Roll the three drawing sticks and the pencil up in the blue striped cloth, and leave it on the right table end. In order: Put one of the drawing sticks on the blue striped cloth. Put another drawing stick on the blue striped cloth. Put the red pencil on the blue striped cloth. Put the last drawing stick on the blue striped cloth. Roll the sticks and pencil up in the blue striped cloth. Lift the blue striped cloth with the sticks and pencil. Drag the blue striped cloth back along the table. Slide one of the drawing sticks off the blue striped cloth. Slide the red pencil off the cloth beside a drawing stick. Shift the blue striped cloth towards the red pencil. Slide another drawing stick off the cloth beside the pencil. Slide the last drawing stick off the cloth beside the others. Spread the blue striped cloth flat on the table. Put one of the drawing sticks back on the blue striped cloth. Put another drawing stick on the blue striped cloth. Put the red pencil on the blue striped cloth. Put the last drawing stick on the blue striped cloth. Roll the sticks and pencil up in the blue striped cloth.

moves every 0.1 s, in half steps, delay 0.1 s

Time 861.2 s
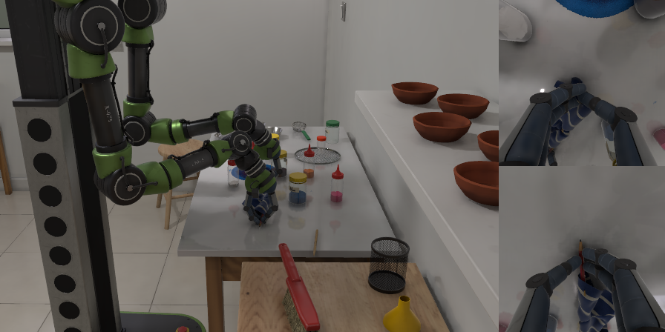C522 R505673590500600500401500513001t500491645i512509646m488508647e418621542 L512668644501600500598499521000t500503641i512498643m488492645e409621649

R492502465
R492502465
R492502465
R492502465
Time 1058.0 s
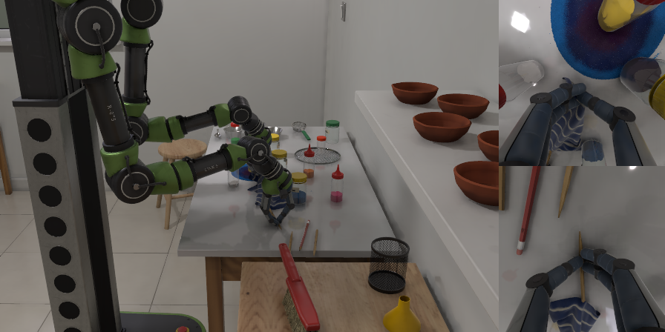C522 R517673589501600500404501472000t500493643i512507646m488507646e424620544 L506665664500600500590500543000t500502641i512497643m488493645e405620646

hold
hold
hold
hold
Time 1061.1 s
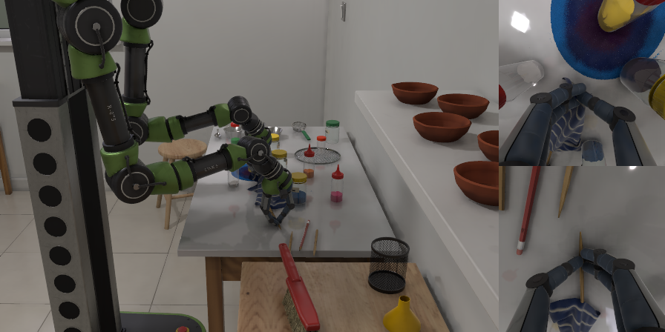C522 R517673589501600500404501472000t500493643i512507646m488507646e424620544 L506665664500600500590500543000t500502641i512497643m488493645e405620646

hold
hold
hold
hold
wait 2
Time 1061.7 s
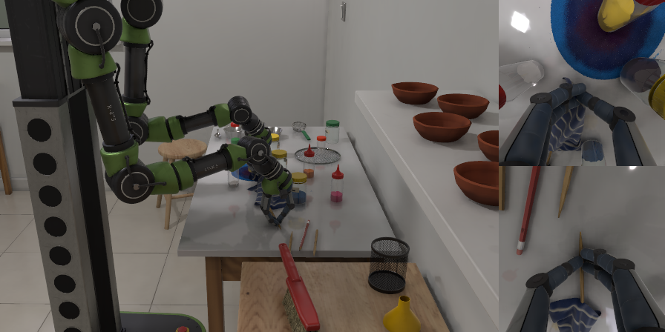C522 R517673589501600500404501472000t500493643i512507646m488507646e424620544 L506665664500600500590500543000t500502641i512497643m488493645e405620646

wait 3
L500496503
L500490503
L500486500
L499484498
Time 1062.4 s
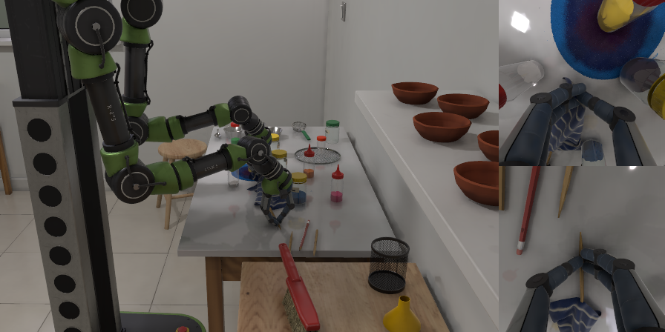C522 R517673589501600500404501472000t500493643i512507646m488507646e424620544 L506665664500600500590500543000t500502641i512497643m488493645e405620646

L500484497
L500484497
L500484497
L499484498
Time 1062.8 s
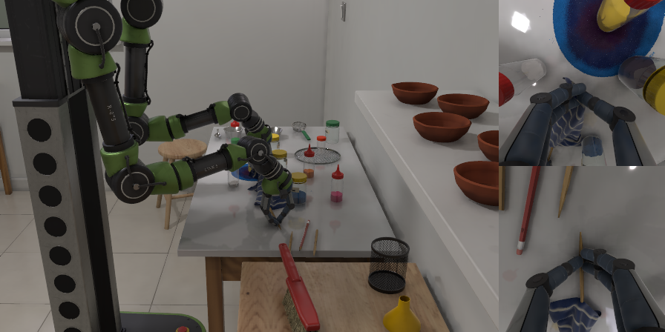C522 R517673589501600500404501472000t500493643i512507646m488507646e424620544 L506663664500600500590500543000t500502641i512497643m488493645e406620646

L500482500
L500482500
L500482497
L499484498502502499500
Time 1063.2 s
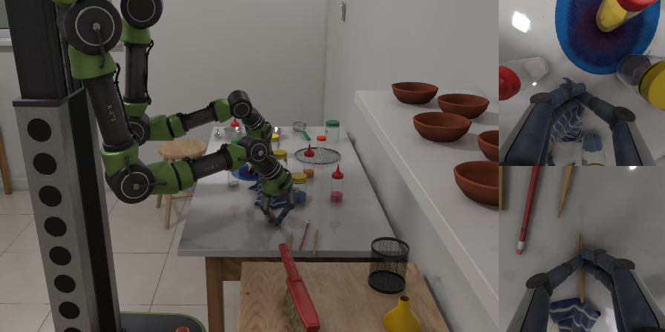C522 R517673589501600500404501472000t500493643i512507646m488507646e424620544 L506660663500600500590500543000t500502641i512497643m488493645e406620646

L499484498
L499486498
L499484498
L499484498
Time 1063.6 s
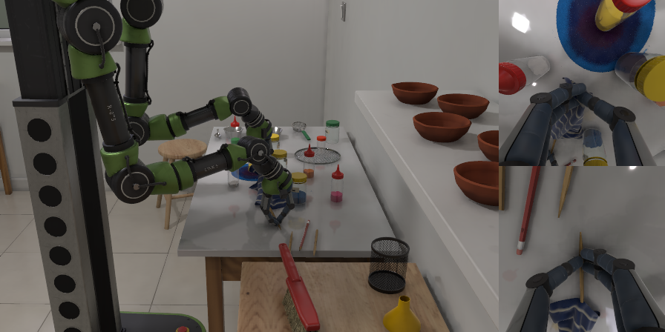C522 R517673589501600500404501472000t500493643i512507646m488507646e424620544 L506658663500600500591499542000t500502641i512497643m488493645e406620646

L499484498
L499484498
L499484498
L499484498
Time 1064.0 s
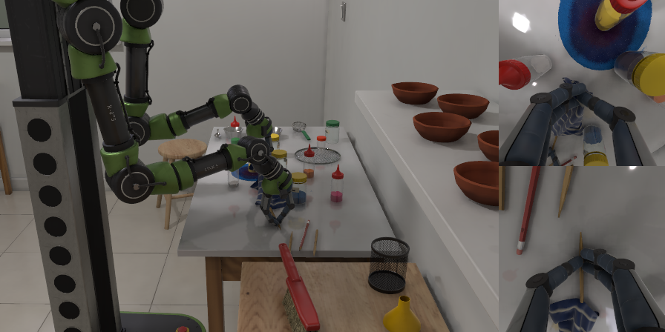C522 R517673589501600500404501472000t500493643i512507646m488507646e424620544 L506655662500600500591499542000t500502641i512497643m488493645e407620647

L500488500
L498492501
hold
L499498498500502500500
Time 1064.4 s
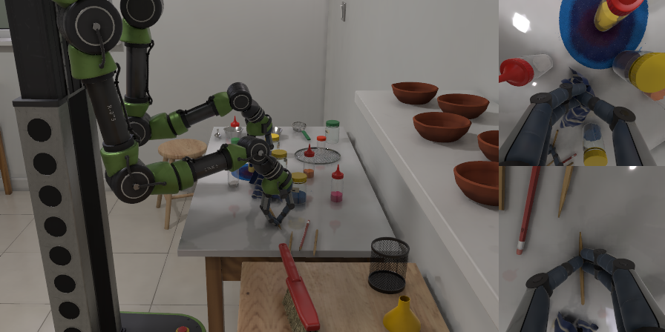C522 R517673589501600500404501472000t500493643i512507646m488507646e424620544 L506653662501600500591499542000t500502641i512497643m488493645e407620647

hold
hold
hold
hold
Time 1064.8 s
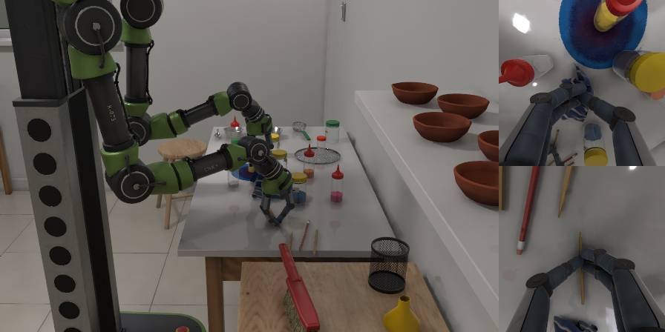C522 R517673589501600500404501472000t500493643i512507646m488507646e424620544 L506653662500600500591499542000t500502641i512497643m488493645e407620647

hold
R496502498500500500500t500502500m500499499
R495506497t500501500i500499500
R495502497t500499500i500501500m500501500
R495498497t500498500i500502500m500502500
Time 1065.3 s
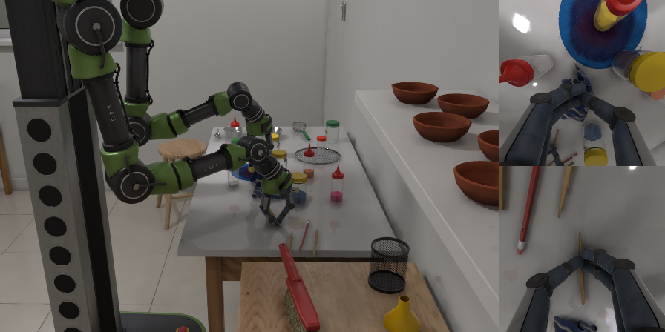C522 R517673589501600500404501472000t500493644i512507646m488507646e424621544 L506653662500600500591499541000t500502641i512497643m488493645e407620647

Rt500496500i500504500m500504500
R497498497t500495500i500505500m500505500
R499498498
Ri500504500m500504500
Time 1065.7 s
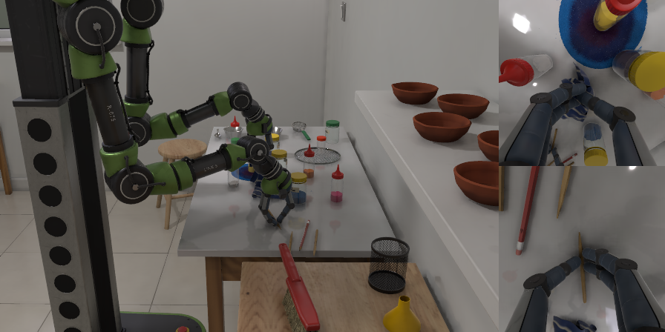C522 R517673589501600500404501472004t500489644i512510646m488510646e423621544 L507653662500600500591499541000t500502641i512497643m488493645e407621647

Rt500498501m500503500
R498498501t500497502m500502501
R500494503500502500500i500502501
R501490507498504501500m500501501
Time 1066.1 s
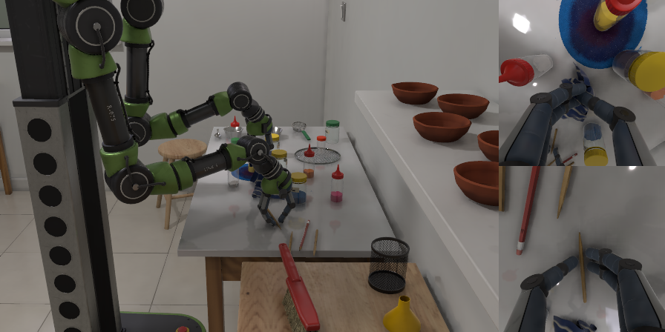C522 R517673589501600500404501472012t500485645i512514646m488514646e423621544 L506653662500600500591499541000t500502641i512497643m488493645e407620647

R501486514498506501500
R499486521
R497490525500504500500
R494494528
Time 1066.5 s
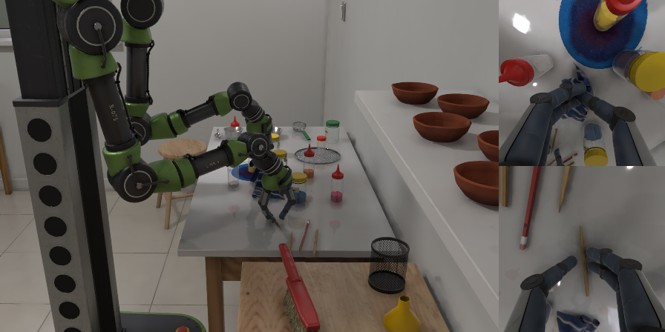C522 R517671592500600499403500475014t500484646i512515647m488515647e425620545 L506653662500600500591499541000t500502641i512497643m488493645e407620647

R492498528500504500500
R492500528
R492500528
R493498526500502500500
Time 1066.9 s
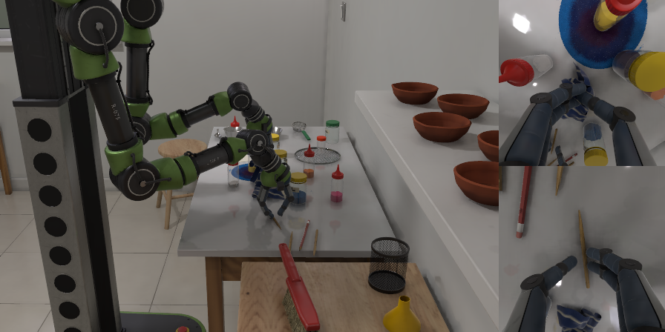C522 R516671597500600499403500477014t500484646i512515647m488515647e426620546 L506653662500600500591499541000t500502641i512497643m488493645e407620647

R493498523
R494498518
R495500509
hold
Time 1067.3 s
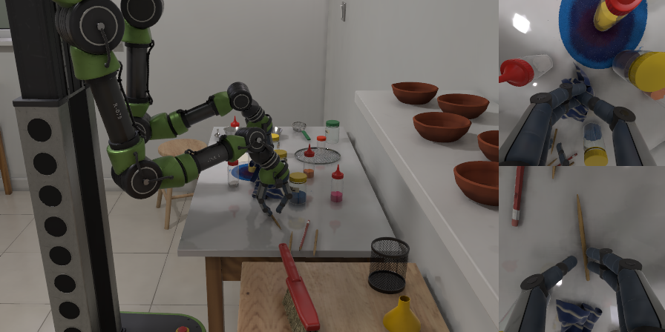C522 R515670601500600499403500477014t500484646i512515647m488515647e427620548 L506653662500600500591499541000t500502641i512497643m488493645e407620647

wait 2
R497500500
R496504498
R496506498
R495508497
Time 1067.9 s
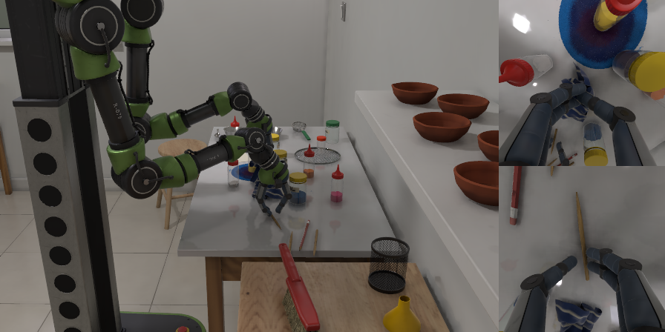C522 R515671601500600499403500477014t500484646i512515647m488515647e427620548 L506653662500600500591499541000t500502641i512497643m488493645e407620647

R496506498
R496506498
R499506498
R499506498
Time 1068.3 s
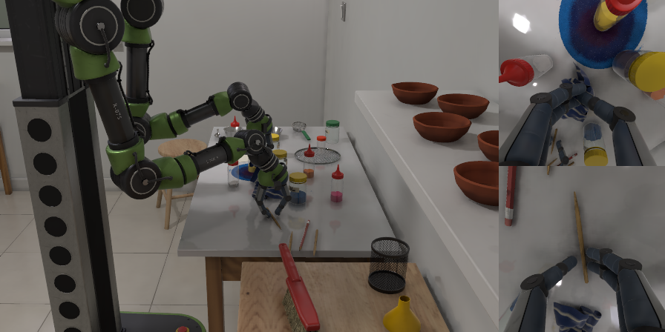C522 R515672601500600499403500477014t500484646i512515647m488515647e427620548 L506653662500600500591499541000t500502641i512497643m488493645e407620647

R500506500
R500508500
R499510498t500499500
R497498500
